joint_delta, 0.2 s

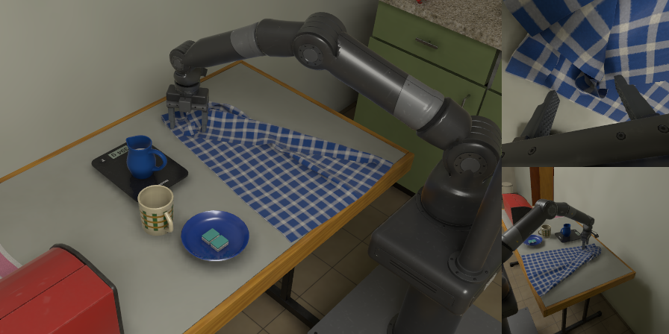R joints -24 60 -12 62 13 60 64, 759 227 28, 0 0 -100, -80 -60 0, 80. Camera -289 1134 1077, 50 -57 -66, -72 -69 5

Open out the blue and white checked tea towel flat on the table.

R501507502502501490497500
